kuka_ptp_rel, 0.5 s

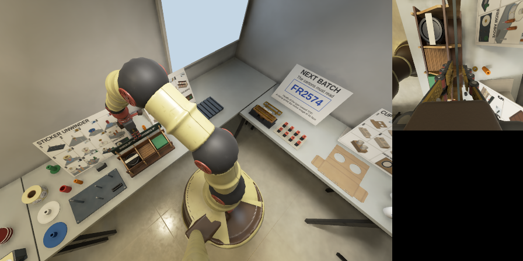R joints -15 20 31 86 1 42 -75, 602 159 189, 0 1 -100, 100 -2 0, 22. Torso joints 261. Camera 32 151 976, 39 -33 -86, -63 -77 1

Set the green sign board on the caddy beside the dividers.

PTP_REL {A1 0.85, A2 -8.10, A3 -0.77, A4 5.68, A5 -0.69, A6 2.97, A7 -0.35}
GRIP(74.6)
